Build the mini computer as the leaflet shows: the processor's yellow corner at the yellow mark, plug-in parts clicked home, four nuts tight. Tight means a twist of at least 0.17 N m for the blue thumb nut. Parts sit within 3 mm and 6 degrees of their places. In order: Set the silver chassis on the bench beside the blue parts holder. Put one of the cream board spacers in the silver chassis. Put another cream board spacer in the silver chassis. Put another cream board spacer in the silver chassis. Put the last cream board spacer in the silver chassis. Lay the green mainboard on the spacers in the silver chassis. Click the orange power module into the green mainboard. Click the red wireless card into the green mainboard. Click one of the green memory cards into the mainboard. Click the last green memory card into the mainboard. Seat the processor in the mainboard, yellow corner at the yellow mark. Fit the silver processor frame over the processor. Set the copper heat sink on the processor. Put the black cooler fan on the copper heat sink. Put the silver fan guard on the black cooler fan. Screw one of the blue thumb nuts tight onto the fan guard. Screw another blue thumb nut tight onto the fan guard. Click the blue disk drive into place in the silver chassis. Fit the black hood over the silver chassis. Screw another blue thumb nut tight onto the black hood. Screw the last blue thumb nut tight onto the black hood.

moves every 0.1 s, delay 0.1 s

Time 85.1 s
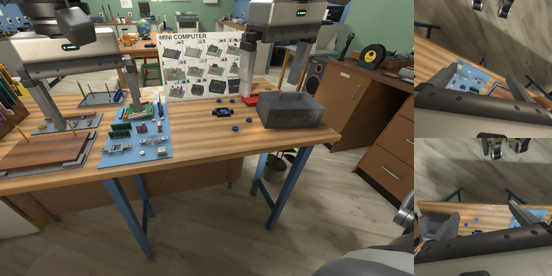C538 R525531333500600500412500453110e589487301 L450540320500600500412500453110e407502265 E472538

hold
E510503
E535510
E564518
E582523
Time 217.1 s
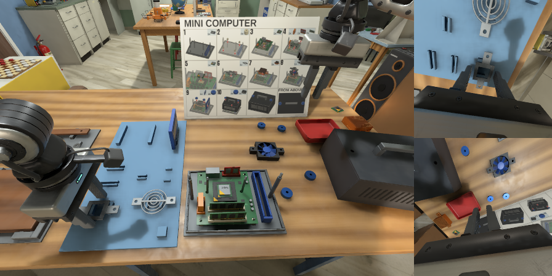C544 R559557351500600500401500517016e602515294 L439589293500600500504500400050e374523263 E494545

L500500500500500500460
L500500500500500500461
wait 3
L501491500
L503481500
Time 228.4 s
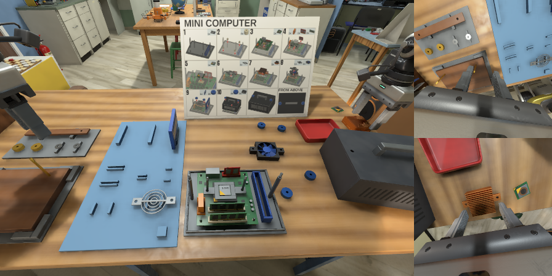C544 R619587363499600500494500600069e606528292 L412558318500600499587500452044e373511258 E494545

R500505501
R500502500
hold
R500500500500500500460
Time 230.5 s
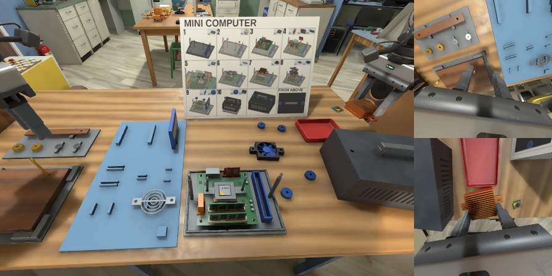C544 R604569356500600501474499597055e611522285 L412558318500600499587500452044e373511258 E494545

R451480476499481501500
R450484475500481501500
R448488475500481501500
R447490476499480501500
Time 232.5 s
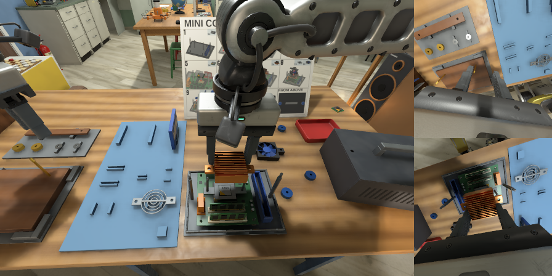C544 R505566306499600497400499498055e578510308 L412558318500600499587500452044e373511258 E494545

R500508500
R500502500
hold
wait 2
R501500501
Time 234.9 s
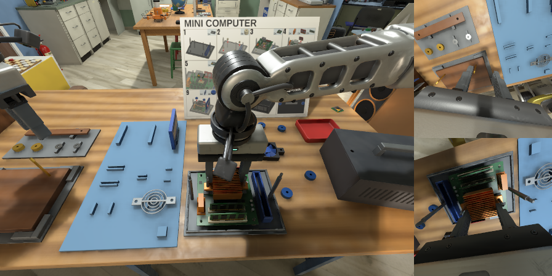C544 R505581306499600498400499498055e577518311 L412558318500600499587500452044e373511258 E494545

R500505500500500500515
R500502500501500500504
hold
hold
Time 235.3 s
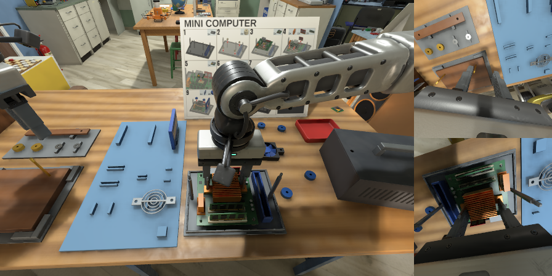C544 R505584306500600498400500498059e577520311 L412558318500600499587500452044e373511258 E494545

R500498500
R500489500
R501478501499502500500e501487497
R505466505500508500500e507479493
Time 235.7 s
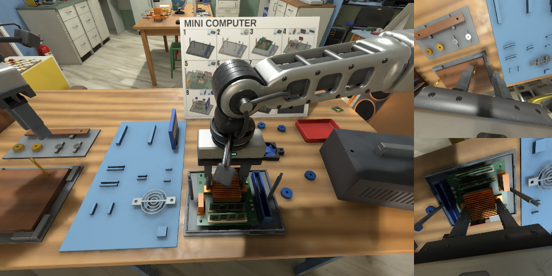C544 R505582306500600499400500498059e577519311 L412558318500600499587500452044e373511258 E494545

R510459510500515500510
R519466517500527500500
R526480523500538500500
R530496527500544499500
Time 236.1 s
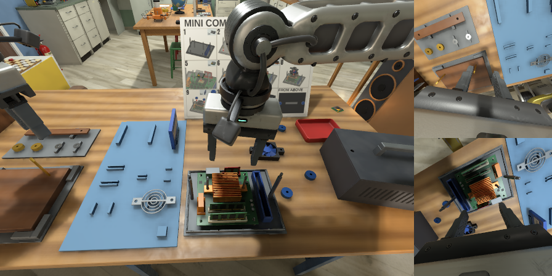C544 R510567310499600499402499521069e582511307 L412558318500600499587500452044e374511258 E494545

R530507528500545499500e522502488
R529515528500544500500e519505489
R529519527501544500500
R529521525500543499500
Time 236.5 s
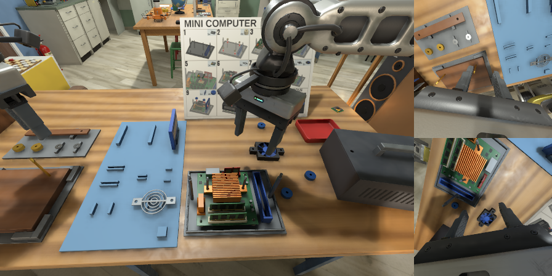C544 R522568322499600499435500576069e592512302 L412558318500600500587500452044e373511258 E494545

R528522524500541499500
R524523521501535499500
R518524517501527499500
R510521510500516500500
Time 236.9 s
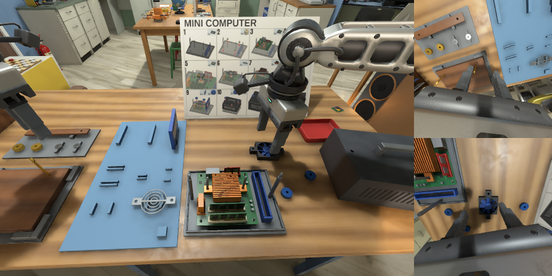C544 R534578332499600500489500599069e598517299 L412558318500600499587500452044e373511258 E494545

R504516504500507500500
R502508501
R500503500501501500500
R500500500
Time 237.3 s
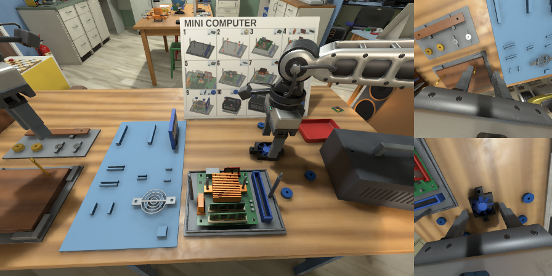C544 R537585335500600500504500600069e598520299 L412558318500600499587500452044e373511258 E494545

R500500500500500500500
hold
hold
R500504500e498497501
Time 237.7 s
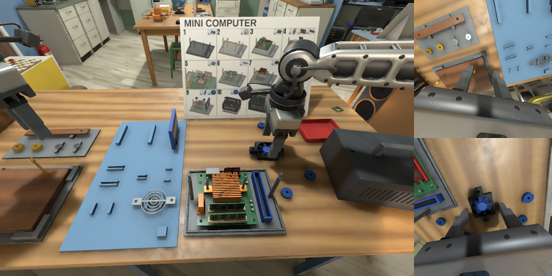C544 R537585335500600500505500600069e598520299 L412558318500600499587500452044e373511258 E494545

R500509499e499501501
R500512499e498504502
R500512499
R500509500500499500500
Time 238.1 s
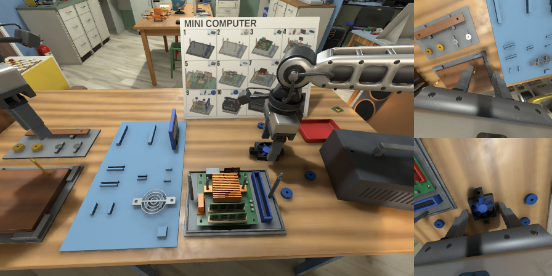C544 R537588335500600500505500600069e598521299 L412558318500600499587500452044e373511258 E494545

R500507500
hold
hold
R500500500500500500460
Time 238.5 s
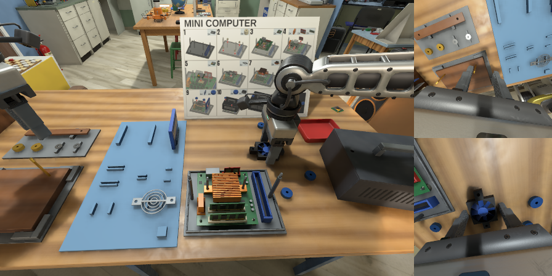C544 R537591335500600500504500600069e598522299 L412558318500600499587500452044e373511258 E494545

R500500500500500500460
R500500500500500500460
R500500500500500500490
R500500500500500500490
R500500500500500500490
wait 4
R498490499
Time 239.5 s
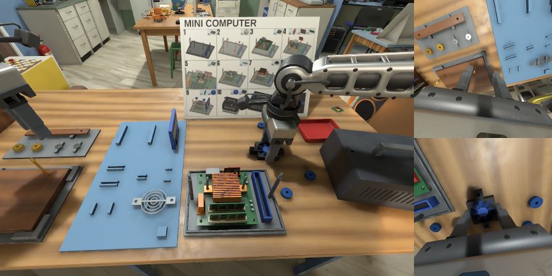C544 R537591335500600500504500600054e598522299 L412558318500600499587500452044e373511258 E494545

R496480496
R489472489
R481469481500499500500
R473469474500498500500
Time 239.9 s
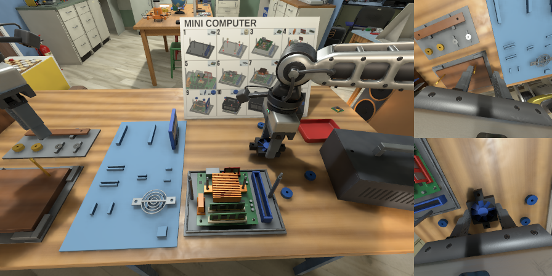C544 R535584333500600500504500600054e598519299 L412558318500600499587500452044e373511258 E494545

R468471469500498500500
R465475466500497500500e480480509
R464479464
R464483464499498500500
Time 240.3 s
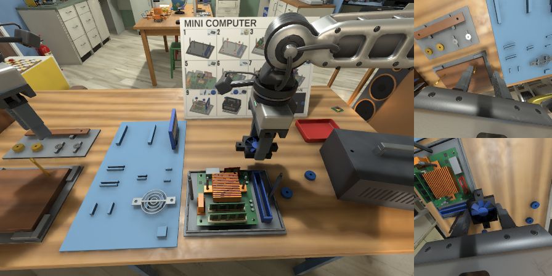C544 R522572320500600501501499600054e591512302 L412558318500600499587500452044e373511258 E494545

R467488465499497500500
R472495470
R479502477500499500500
R488509487
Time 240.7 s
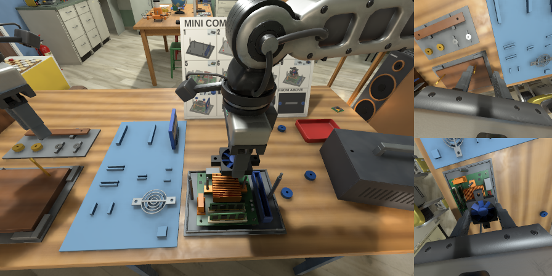C544 R508566306500600501498499600054e580506306 L412558318500600499587500452044e374511258 E494545

R496511496
R500508500
R500503500500499500500
R500500500
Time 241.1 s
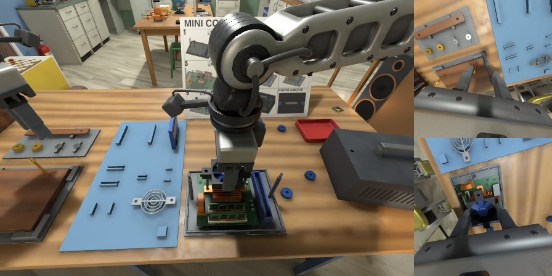C544 R505570302500600500497500600054e576506308 L412558318500600499587500452044e373511258 E494545

hold
hold
hold
R501501500
R502502501
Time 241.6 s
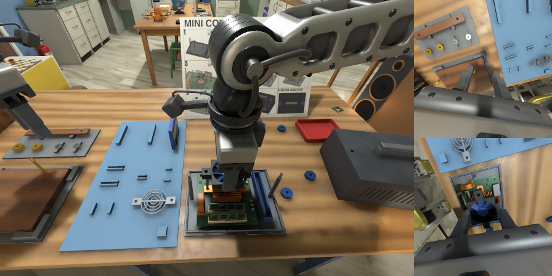C544 R505570302500600500496500600054e576507308 L412558318500600499587500452044e373511258 E494545

R502504501
R502504500
R501505500
R500505500
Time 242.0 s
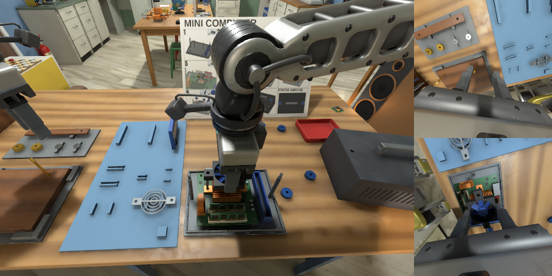C544 R506572302500600500496500600054e577507308 L412558318500600499587500452044e373511258 E494545

hold
hold
hold
R501505500
R501510500e499502501
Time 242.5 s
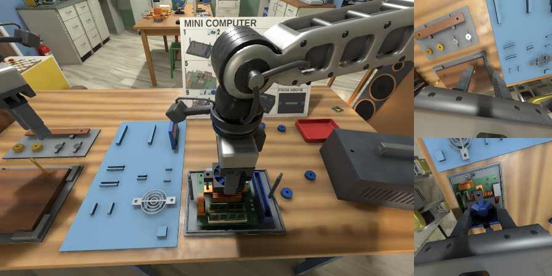C544 R506573302500600500496500600054e577508309 L412558318500600499587500452044e373511258 E494545

R501513500e498501501
R501513500e497504502
R501509500
R501505501500500499515
